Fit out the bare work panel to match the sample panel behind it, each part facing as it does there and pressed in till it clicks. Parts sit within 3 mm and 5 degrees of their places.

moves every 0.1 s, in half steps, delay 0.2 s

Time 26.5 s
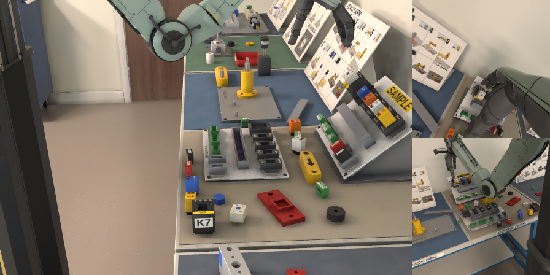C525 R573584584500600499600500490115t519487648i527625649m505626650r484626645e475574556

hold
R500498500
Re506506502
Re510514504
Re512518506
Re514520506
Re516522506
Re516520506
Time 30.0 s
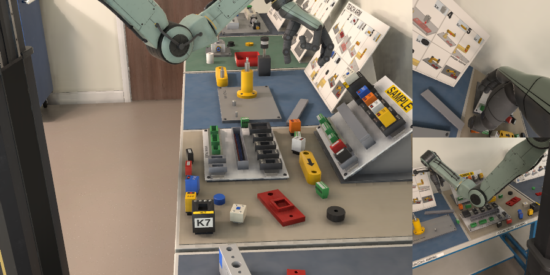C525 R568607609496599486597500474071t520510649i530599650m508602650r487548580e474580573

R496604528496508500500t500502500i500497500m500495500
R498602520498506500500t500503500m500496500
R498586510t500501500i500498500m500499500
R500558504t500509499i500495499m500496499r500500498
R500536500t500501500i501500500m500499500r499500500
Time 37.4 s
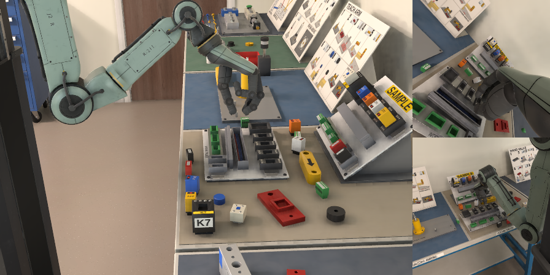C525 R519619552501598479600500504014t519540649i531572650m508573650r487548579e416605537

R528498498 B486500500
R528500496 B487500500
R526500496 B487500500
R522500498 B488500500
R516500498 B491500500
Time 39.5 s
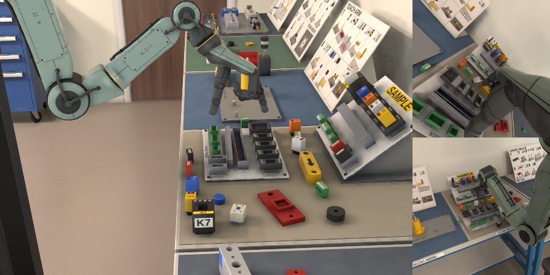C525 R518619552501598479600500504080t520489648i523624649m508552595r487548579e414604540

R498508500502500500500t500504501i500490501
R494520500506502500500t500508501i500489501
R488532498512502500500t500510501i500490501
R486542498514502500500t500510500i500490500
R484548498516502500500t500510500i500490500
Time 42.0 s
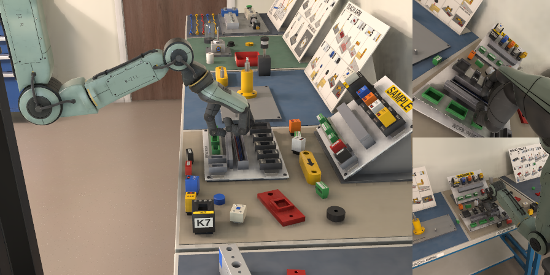C525 R513640552500600499600500501007t522538629i524575630m508553590r487548579e400605537

R500506500
R500504498
hold
R500502500
hold
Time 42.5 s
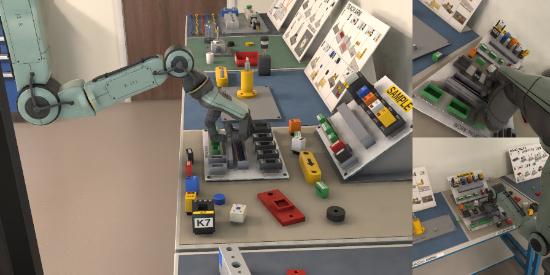C525 R513643552500600499600500501007t522538629i524575631m508553590r487548579e399605537

hold
Ri500499500
Rt500504500i501496500
Ri501495500
Rt500504500i500500499
Rt500503500i500501500
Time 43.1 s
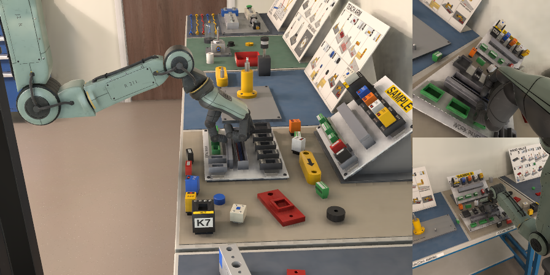C525 R513644552500600499600500501004t522540629i524573631m508553590r487548579e399605537

Rt500503500
Rt500503499i500501500
Rt500503500
Rt500503500
Rt500503500
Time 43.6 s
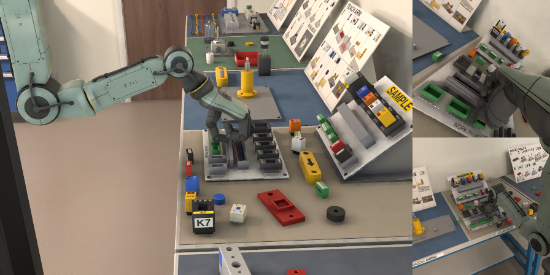C525 R513644552500600499600500501000t522545629i524574630m508553590r487548579e399605537

Rt500503500
Rt500503500
Rt500500499i500498499m500500499
Rt500501498i500496499m500500496r500501497
Rt500502498i500495499r500500496
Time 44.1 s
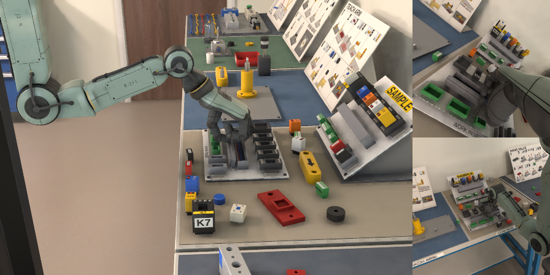C525 R513644552500600499600500501000t522549629i524574630m508553590r487548579e399605537

Rm500500496
Rm500500496r500500497
R500498500t501504498m500500496r500500497
R500496500m500500496r500500497
R500492500m500500496r500501497
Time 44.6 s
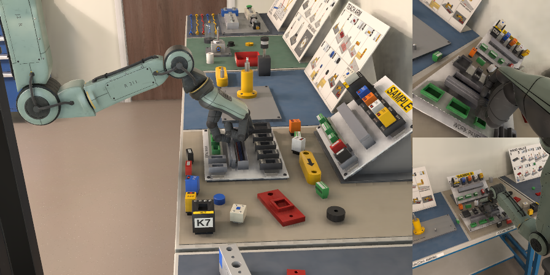C525 R513644552500600499600500501000t522548628i524572630m508553583r487549575e399605537

R500490500m500500496r500501497
R500486500
R500484500m500501497r500501497
R500482500
R500482500
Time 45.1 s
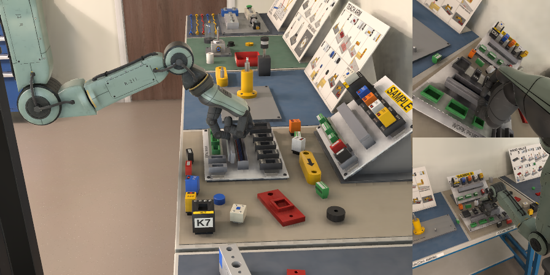C525 R513641552500600499600500501000t522548628i524572630m508553578r487550570e399605537

R500482500r500502499
R500482500
R500482500
R500482500
R500482500
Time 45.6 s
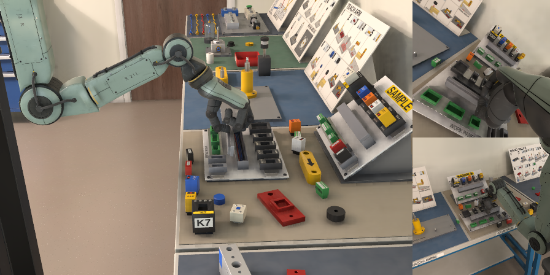C525 R513636551500600499600500501000t523548628i524572630m508554576r487552567e400605537

R500484500
R500490500
R500496500
hold
hold
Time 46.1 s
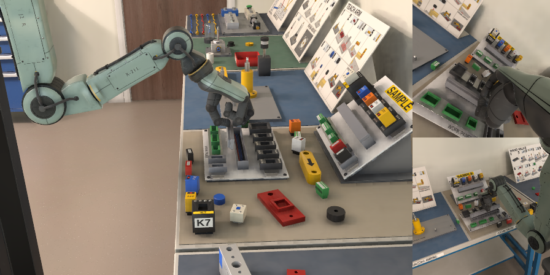C525 R513632552500600499600500501000t523548628i524572630m508554576r487552567e402605537

R498500504
R498498512
R496498522
R494496530
R492496538
R490496546
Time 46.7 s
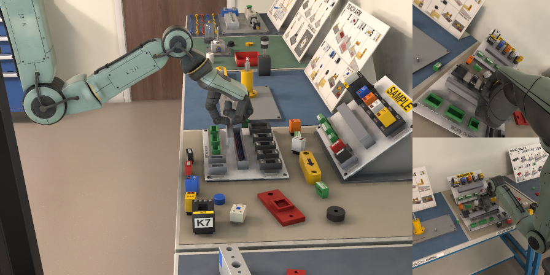C525 R512632554500600499600500501000t523548628i524572630m508554576r487552567e402605537

R488496554
R488494558502498500500
R486496564
R484496570500498500500
R485496574
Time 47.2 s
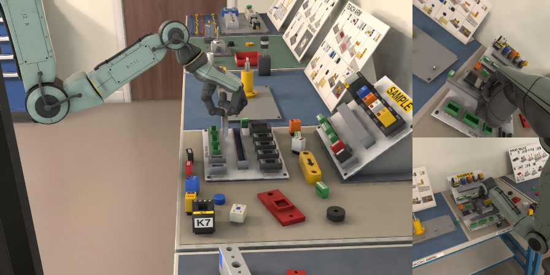C525 R509631568500600499600500501000t523548628i524572630m508554576r487552567e402605538

R485498574
R485500576502498502500
R483500578
R483504576
R483508574500498500500
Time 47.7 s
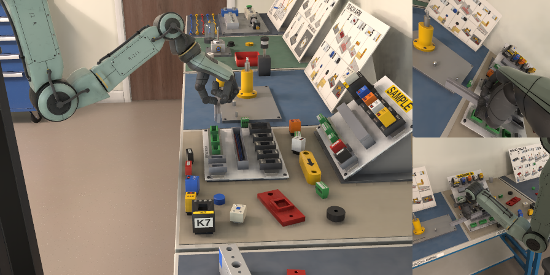C525 R505630588500600499600500502000t523548628i524572630m508554576r487552567e406605541

R483512572
R484516568502498500500
R486522562
R488528554
R488534542
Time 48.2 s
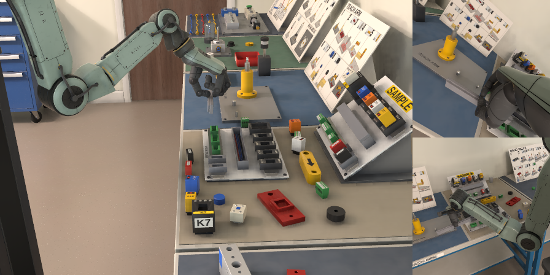C525 R500633608500600499600500503000t523548628i524572630m508554576r487552567e410604547

R490536532502498500500
R496534520
R498530510
R498522504500498500500
R498514500t500503499i501496498
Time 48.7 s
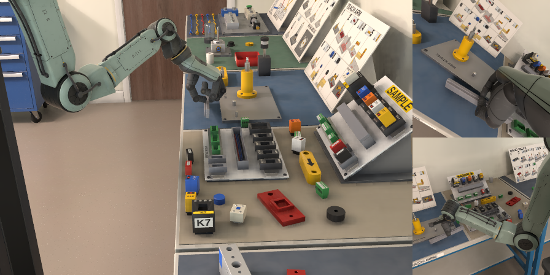C525 R497642619500600499600500504000t523548628i524572630m508554576r487552567e411604550

R500506500
hold
hold
R498498498i500498499
R496498498t500501500i500499500
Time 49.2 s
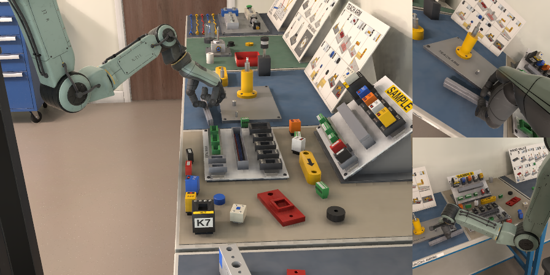C525 R497646620500600499600500505000t522548629i525571630m508554576r487552567e410604550

R492500500t500499500i500501500
R488500500
R484500498t500498500i500502500
R482502498t500492500i499504500m500499506r500498505
R482502498t500489501i499508500m500498509r500499506
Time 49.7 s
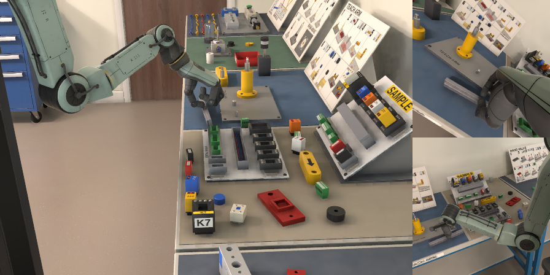C525 R495646620500600499600500505000t522547629i524571630m508554576r487552567e409604549

R482500500t500490500m500498509r500499506
R482500500m500500507r500499506
R484500500i500500501r500498505
R486500500i500498501m500501503r500498504
R488496500
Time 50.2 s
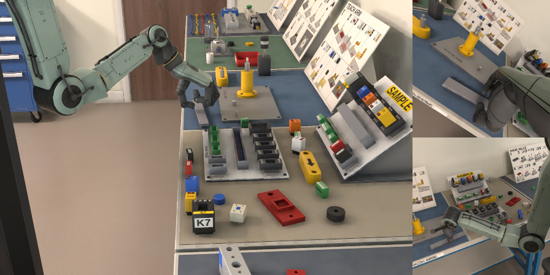C525 R490646620500600499600500505011t522536629i523580630m508552586r487550575e407604547

R492486500i500499500
R496476500r500500501
R502466500
R508460500
R514456500
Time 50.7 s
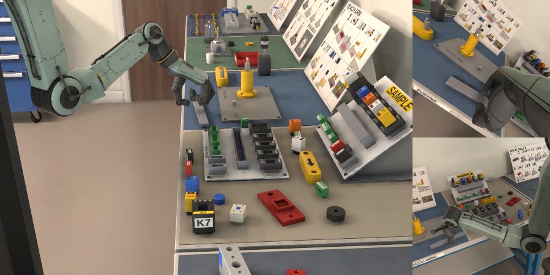C525 R487643620500600500600500505012t522535629i523578631m508553589r487548579e406604546

R516458500
R512474502
hold
hold
hold
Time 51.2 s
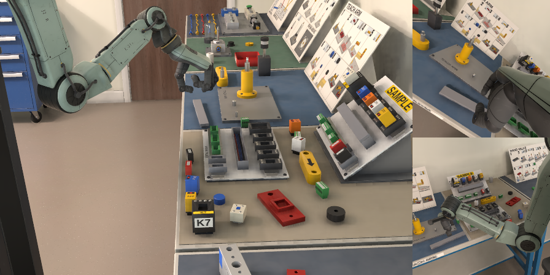C525 R490633620500600500600500505012t522535629i523578631m508553589r487548580e409604550

hold
Rt501497504i499505506m500500505
Rt501484515i499519516m499506526
Rt499468519i502534518m498533551
Rt500461512i505538509m498562550
Rt499470503i506521502m499558528
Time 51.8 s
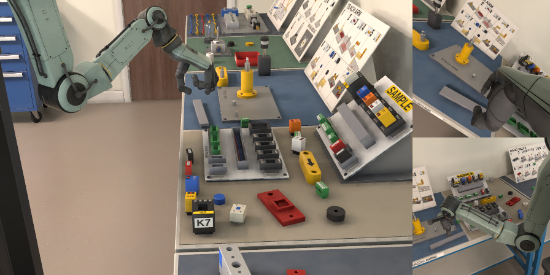C525 R490633620500600499600500505031t523524640i522593644m508555609r487548580e409604550

Rt498485499i506507500m503539507
Rt497495499i504504500m503517501
hold
hold
R500494500498498500500t500502501i500498501m500498500
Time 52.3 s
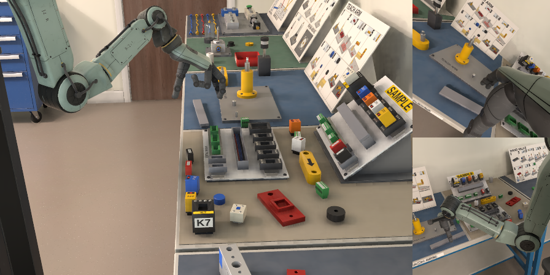C525 R490633620500600499600500505115t520488648i531624650m508625650r487548580e409604550

R502490500496496500500t500505501i500495500m500494499
R504496504494494500500t500508501i500491500m500491500
R506506506492494500500t500510501i500491500m500490500
R504514504492494498500t500509500i500491500m500489500
R504518502492494498500t500507500i500490500m500489500
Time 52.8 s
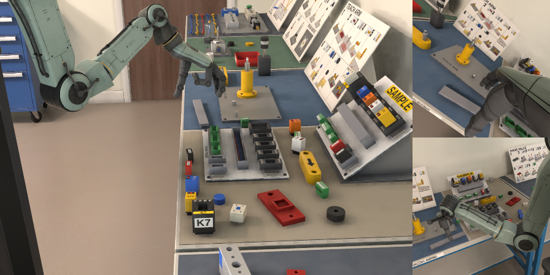C525 R491632620500600496600500508105t519493649i531616650m508618650r487548580e410604551

R502522502494496500500t500504498i500490500m500489500
R502522502496496500500t500503499i500490500m500490500
R502524502t500506500i500490500m500490500
R502524502t500509500i500489500m500490500
R500522500498498500500t500510500i500489500m500489500
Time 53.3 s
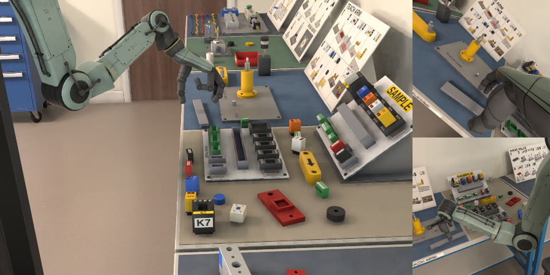C525 R492637621501599490599500513077t520504649i531600650m508600650r487548580e411603552

R500522500t500510500i500495500m500495500
R500524500t500510500i500495500m500495500
R500522498t500510500m500496500
R500518498t500502499m500498499
R500512500t501514498i499491499m500491498r500500498
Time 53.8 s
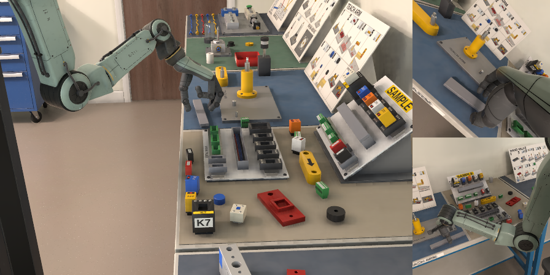C525 R492644621501599489599500514049t520520649i531587650m508588650r487548580e410603551

R500506502t500502500i500499500m500499500r500501500
R500504502t500501500i500501500r500500501
Rt499498501i501504500r500500501
hold
Ri501503500
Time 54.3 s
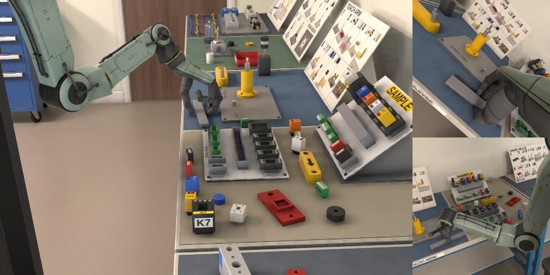C525 R492647621501599489599500514039t520526649i530583650m508585650r487548580e409604551

hold
R500502500t500503499i500500501m500499500
R498504498t500507499i500495500m500495500
Rt500510500i500492500m500492500
Rt500510500i500489499m500490500
Rt500503499i499497499m500498499
Rt502516495i498493498m499493497r500500497
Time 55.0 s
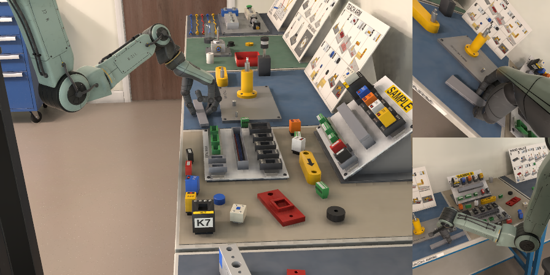C525 R492647621502599489599500514026t519535649i531580650m508579650r487548580e409604551

Rt503530489i498487496m499487494r500500496
R498504498t504535486i498483495m499484493
R498502498t504533486r500500497
R500490498t504534486i498480494m499482492r500500497
R502474494t503533486r500500497
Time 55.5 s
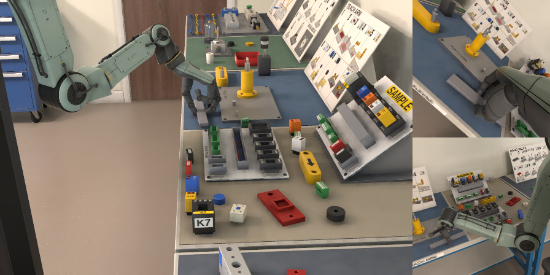C525 R492647621502599489599500514021t520538648i531578650m508578649r487549576e409604550

R508442480r500501497
R514418460500502500500i497481494r500501497
R526418432500504500500
R535430406500504500500t504533487i497482494m500483493r500501497
R541448392498504500500
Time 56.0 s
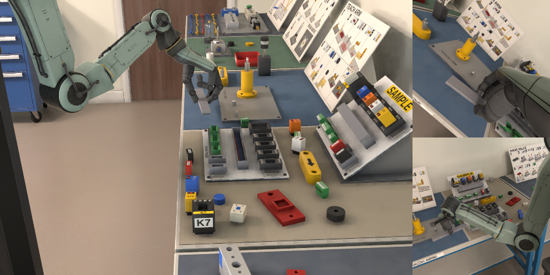C525 R494633614502599490599500513021t519538648i531577650m507577649r487550571e410604550

R543466384498506500500t504532487i497483494r500501498
R545480382498506500500t504531488r500501498
R545492384498506500500t504530488m498484493
R545504382498506500500
R545516382498506500500
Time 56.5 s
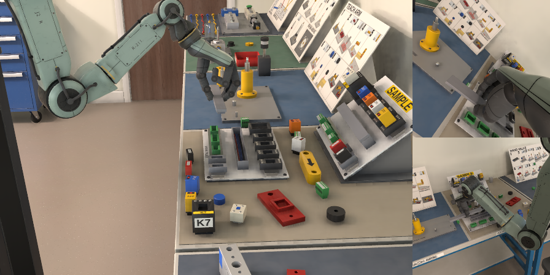C525 R506622584501599490600500509021t519538648i530577650m509577649r487551567e410604544

R541534388498506498500
R535546404498506498500
R524548436
R512542468
R504530488
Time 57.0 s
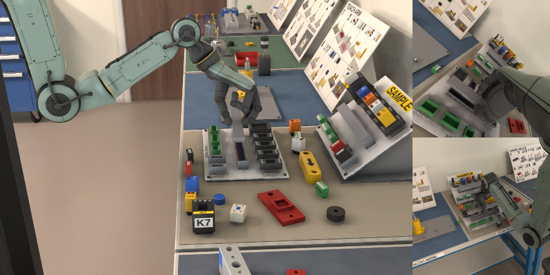C525 R518630554500599490600501504021t519537648i530577650m507577649r487551567e409605539

R502520496
R500512500
R500506500
hold
Rt503531488
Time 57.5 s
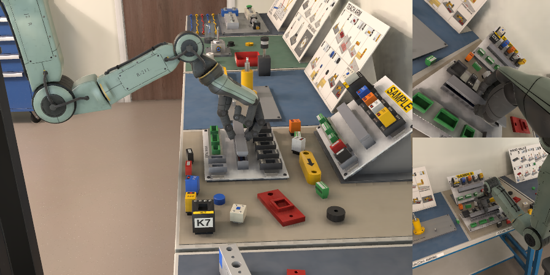C525 R519636551500599489600500504021t519537648i530577650m507577649r487551567e407605538

hold
hold
R498502502504498498500
R498506502506496498500
R498508500
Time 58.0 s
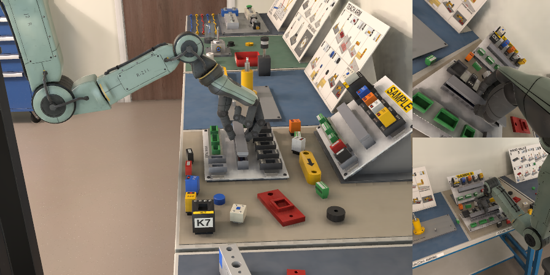C525 R519637552501599489600500504021t519538648i530577650m507577649r487551567e407605538

R498510500
R500516502502500500500
R500518502
R500516500
R498518500
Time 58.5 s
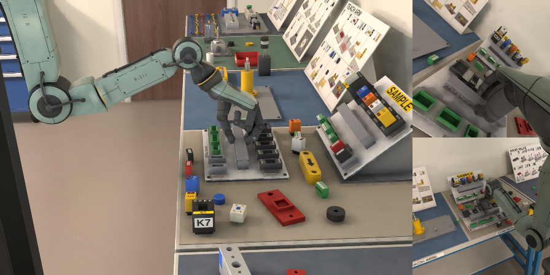C525 R518640552501600492600499505021t519537648i530577650m507577649r487551567e405605538

R498518500
Rt503533487i498483494m500484494
R500512500
R498504500
hold
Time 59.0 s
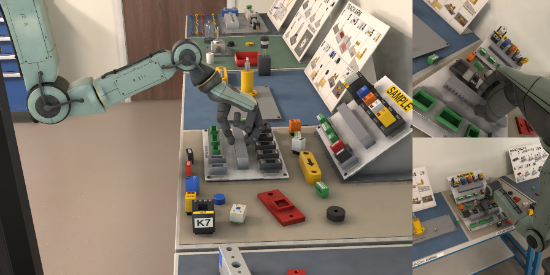C525 R518640552502600492600498505020t519537648i530577650m507577649r487551567e405605538

hold
hold
R500504500t501517495i499491497m500491497
R500502500t500499500i500499500m500499500
Ri500501500m500501500
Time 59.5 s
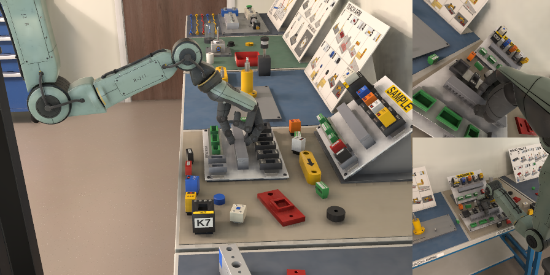C525 R518640552502600492600499505021t519537648i530577650m507577649r487551567e405605538

R498498500
R498488500t500501500i500501500m500501500
R498478500t500499500i500501500m500501500
R500474500t500495500i500504500m500504500r500500501
R500478500t500494500r500498506
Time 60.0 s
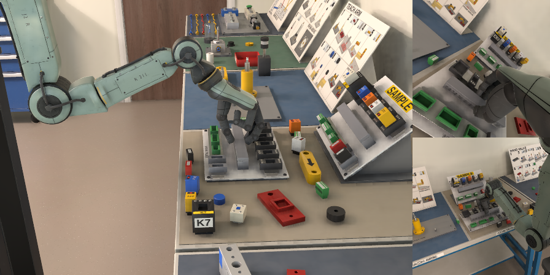C525 R518638552501600492600499505025t519535648i530580650m508579650r487551567e405605538

R500486500t501496500r500497508
Rr500497508
Ri501500500r500499506
Rr500500504
R502498500r500501503
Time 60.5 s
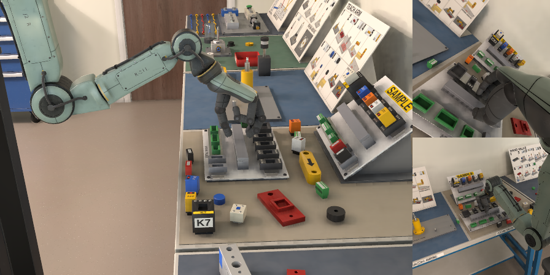C525 R518634552501600492600499505035t519530648i530583650m508583650r487548576e406605538

R506490500500496500500t500503500i500498500m500498500r500501501
R514482500502490500500t500500501i500499500m501499500r500500501
R538478498508478502500t500502500i500498500
R562478496514462504500t500499500i500501500
R580484493516452506500i500501500
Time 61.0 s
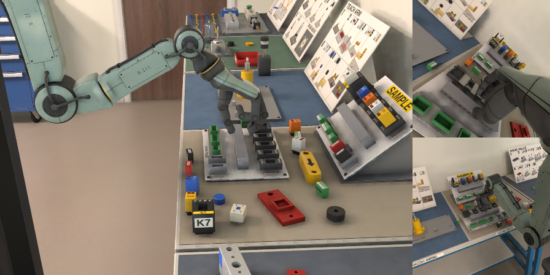C525 R521632552502600494599499511033t519531649i531582650m508582650r487548580e409605538

R586494493516450506500
R578500493516454506500
R564504496514460506500
R558506496510466506500
R552510496508470504500
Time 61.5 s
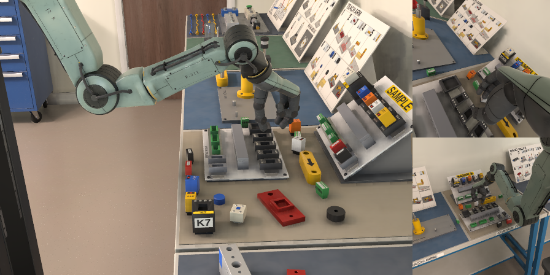C525 R541629552495600507585501552033t519530648i531583650m509582650r487548580e436598534

R544516498508474504500
R538520498506478504500
R536520498506480504500
R528524500504484504500
R518532500502490502500
